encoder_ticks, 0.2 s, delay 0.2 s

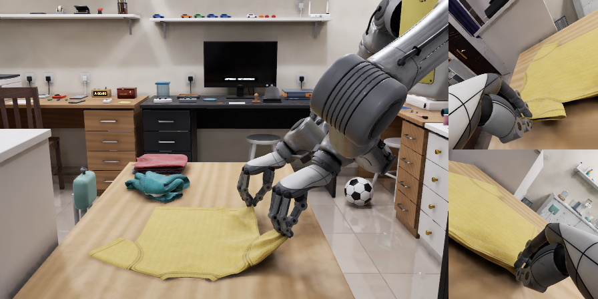R joints 21 33 -73 113 -18 -80 85, 492 -84 800, 17 0 -99, 99 -1 17, 0, tips 18 47 132, 25 60 135, 6 58 134, -11 55 132. L joints 56 44 -116 131 5 -104 143, 435 170 833, 12 6 -99, -91 -39 -14, 0, tips 18 -47 132, 25 -60 135, 7 -60 134, -11 -56 132. Torso joints 804. Base. Camera 562 1057 1222, 1 -97 -24, -100 -1 0
2291,2419,1217,3336,1846,1138,3018,0,18,47,132,25,60,135,6,58,134,-11,55,132,2687,2545,725,3538,2100,868,3672,0,18,-47,132,25,-60,135,7,-60,134,-11,-56,132,804,0,0,2048

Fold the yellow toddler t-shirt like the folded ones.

2306,2417,1231,3338,1889,1132,3001,0,18,55,129,23,52,132,6,56,133,-11,56,132,2720,2573,736,3541,2116,929,3633,0,18,-54,129,23,-54,133,6,-57,133,-11,-56,132,804,0,0,2048
